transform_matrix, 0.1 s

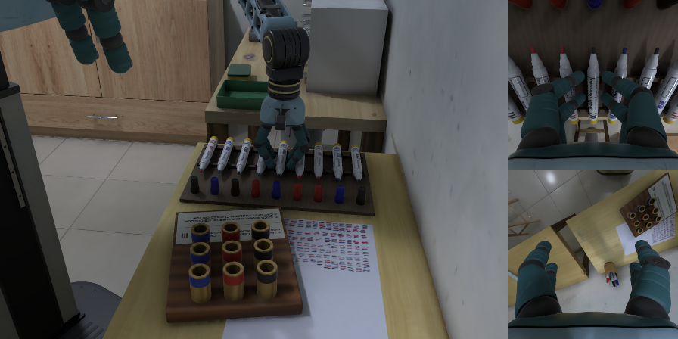R 536 -220 1138, 0 0 -100, 0 100 0, 112, tips 19 -66 131, 19 66 131, -19 66 131, -19 -66 131. L 424 327 784, 0 0 -100, -90 -44 0, 22, tips 19 19 131, 19 -19 131, -19 -19 131, -19 19 131. Base. Camera 822 -383 1241, -47 72 -51, 84 55 0
right matrix: -1.000 0.000 -0.002 0.536 0.000 1.000 -0.001 -0.220 0.002 -0.001 -1.000 1.138; gripper: 0.112; thumb: 0.019 -0.066 0.131; index: 0.019 0.066 0.131; middle: -0.019 0.066 0.131; ring: -0.019 -0.066 0.131
left matrix: 0.435 -0.900 -0.001 0.424 -0.900 -0.435 -0.004 0.327 0.004 0.003 -1.000 0.784; gripper: 0.022; thumb: 0.019 0.019 0.131; index: 0.019 -0.019 0.131; middle: -0.019 -0.019 0.131; ring: -0.019 0.019 0.131
base: 0.000 0.000 0.000

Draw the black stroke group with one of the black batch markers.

right matrix: -1.000 -0.001 -0.001 0.536 -0.001 1.000 0.000 -0.220 0.001 0.000 -1.000 1.138
left matrix: 0.434 -0.901 0.003 0.424 -0.901 -0.434 -0.004 0.327 0.005 -0.001 -1.000 0.780; gripper: 0.023
base: 0.000 0.000 -0.001
